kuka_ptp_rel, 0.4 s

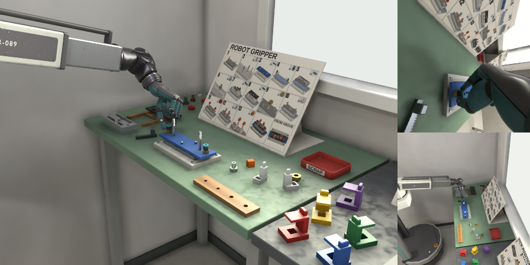R joints 5 74 169 -47 -78 57, 650 -195 61, -44 -24 -87, 49 -87 -1, 0, tips 13 33 123, 16 62 122, 7 33 70, -7 29 64, -17 31 56. Torso joints 708. Base. Camera -282 -968 529, 76 53 -38, 58 -82 0

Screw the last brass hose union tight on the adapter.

PTP_REL {A1 4.07, A2 -2.79, A3 -90.0, A4 4.57, A5 34.72, A6 -34.12}
GRIP(6.4)
SET_thumb({thumb_x 0.6, thumb_y -7.3, thumb_z -0.8})
SET_index({index_x -0.5, index_y 3.7, index_z 0.1})
SET_middle({middle_x 0.0, middle_y 1.0, middle_z 9.5})
SET_ring({ring_x -0.8, ring_y -0.7, ring_z 6.4})
SET_little({little_x -1.4, little_y 0.0, little_z 7.4})
